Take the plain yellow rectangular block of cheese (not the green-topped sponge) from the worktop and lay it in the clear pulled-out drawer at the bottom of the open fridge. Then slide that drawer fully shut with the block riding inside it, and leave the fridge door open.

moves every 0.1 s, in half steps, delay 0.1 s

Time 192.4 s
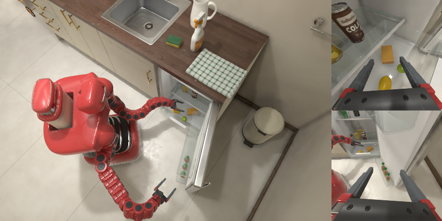C567 R499871276552558563573508432080e422844257 L531957454576564504506500400076e437919425

hold
L496496487510504505486
L491496473521510511468
L489496456535518517500
L486498447542522521460
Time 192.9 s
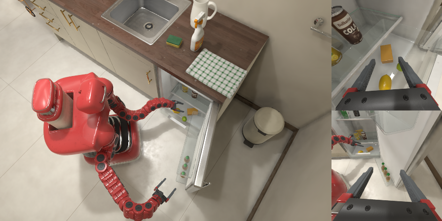C567 R499871276552558563573508432080e422844257 L530956451574567507502508400061e437919423

L484498441546524526472
L482498440547524524470
L484496441547524524500
L484496441547524524488
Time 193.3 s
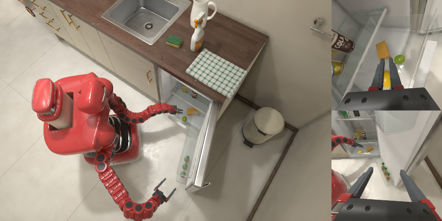C567 R499871276552558563573508432080e422844257 L528956441565574517484535408009e438917414

L484494439547524524500
L483494431547522524500
L480498417543520523500
L478500406539518521500
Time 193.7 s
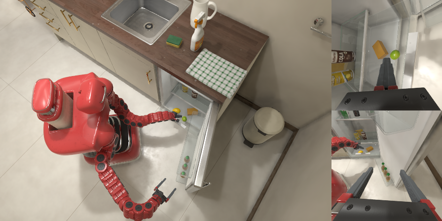C567 R499871276552558563573508432080e422844257 L525956429557576530464556426000e438916405

L477502396536518518500
L475508394533518518500
L479524416528514515500
L485540437519510509500
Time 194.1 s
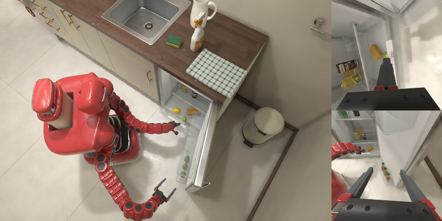C567 R499871276553558563573508432080e422844257 L520957410552574542449566445000e437915392

L490552466510506505500
L492558483
L501550501499502501500
L507540513
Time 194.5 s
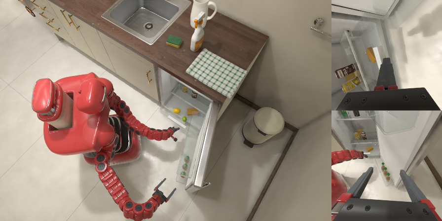C567 R499871276553558563573508432080e422844257 L519967404551573546445569452000e437917388

L513522520
L512512519
L509504513
L504500507
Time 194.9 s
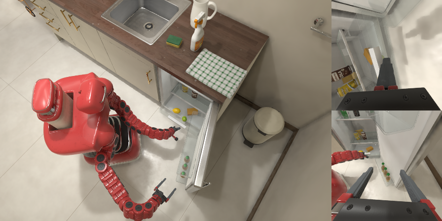C567 R499871276552558563573508432080e422844257 L521971407551573545445568452000e439919391

hold
hold
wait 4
L499500499
hold
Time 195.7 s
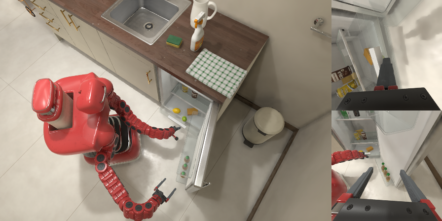C567 R499871276552558563573508432080e422844257 L521971408551573545445568451000e439919391

hold
hold
L503496506
L508496512501502499500
L513498520
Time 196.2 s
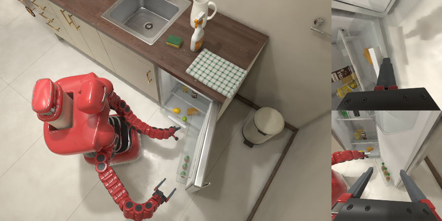C567 R499871276552558563573508432080e422844257 L522972408551573545445568452000e439919391

L518498525503504497500
L527498538502504496500
L532498546503506494500
L542498559503508494500
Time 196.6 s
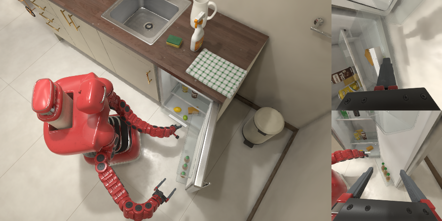C567 R499871276552558563573508432080e422844257 L525972412554572544445569454000e440920394

L547498565504510493500
L554498575506510492500
L555498580506510492500
L558498583506510492500
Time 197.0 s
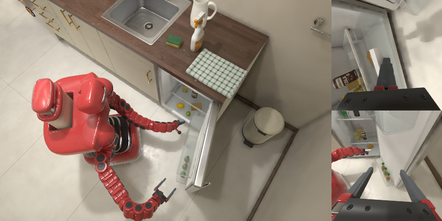C567 R499871276552558563573508432080e422844257 L534972423559568542445573459000e444922402

L556496584506510492500
L554496581506508492500
L550496574506508492500
L543494564504506493500
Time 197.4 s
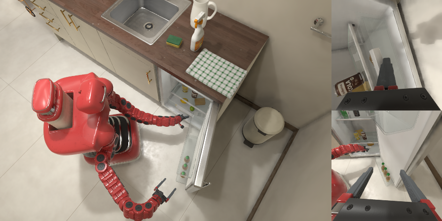C567 R499871276553558563573508432080e422844257 L544972437565564540446577465000e449923413

L536494556504506493500
L527494543
L520494536503504497500
L515494525503502497500
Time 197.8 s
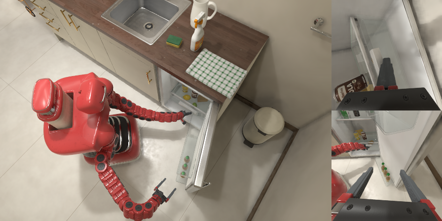C567 R499871276553558563573508432080e422844257 L550972446569562539447579469000e454922421

L509494519
hold
hold
hold
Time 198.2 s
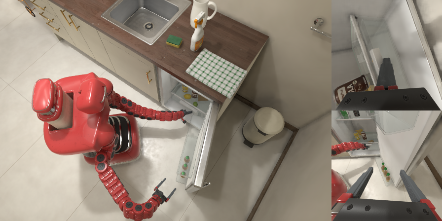C567 R499871276552558563573508432080e422844257 L552972448570561538447579471000e455921423

hold
L503494509
hold
L504494510
L504494510
L504494510
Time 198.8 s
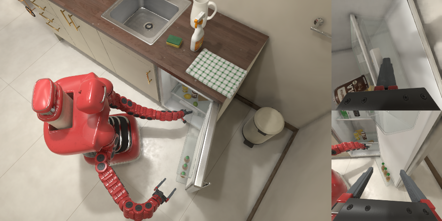C567 R499871276552558563573508432080e422844257 L552972448570561538447579470000e455921423

L505494512
hold
L507494513
L499496501
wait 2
L501496501500500500500
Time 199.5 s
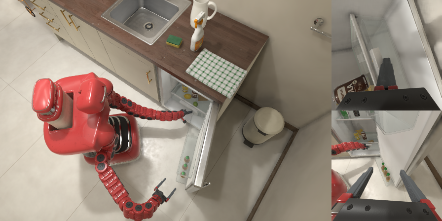C567 R499871276552558563573508432080e423844257 L552973448569561539447580470000e455921423

hold
hold
L486490483500500497514
L470484462500500497530
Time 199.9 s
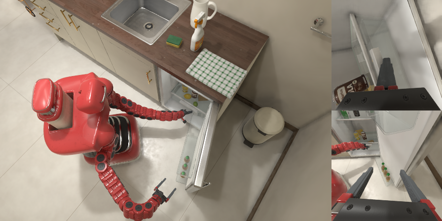C567 R499871276552558563573508432080e422844257 L552972448569561539447579470000e455921423

L451478436
L440474424500498500540
L439462417500498500532
L438462416501498501536
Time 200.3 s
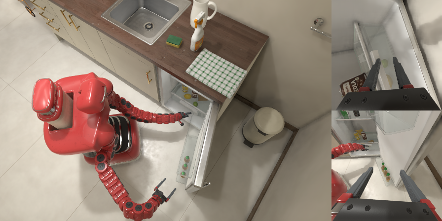C567 R499871276552558563573508432080e422844257 L545969439570560538448580470043e447924416

L447464429
L457472442
L473482465
hold
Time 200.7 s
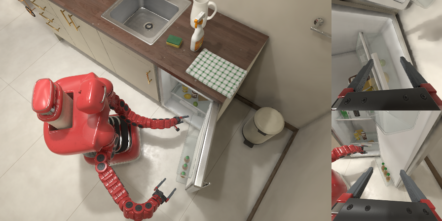C567 R499871276552558563573508432080e422844257 L535963425570561538447579470079e438925405

hold
L500496500
hold
hold
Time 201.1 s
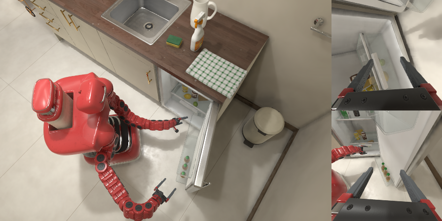C567 R499871276552558563573508432080e422844257 L533962423569561539447580470079e437925403

hold
hold
hold
hold
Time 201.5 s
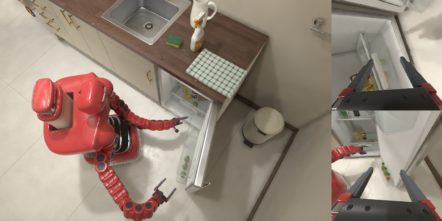C567 R499871276552558563573508432080e422844257 L533962423569561539447580470079e437925403

hold
hold
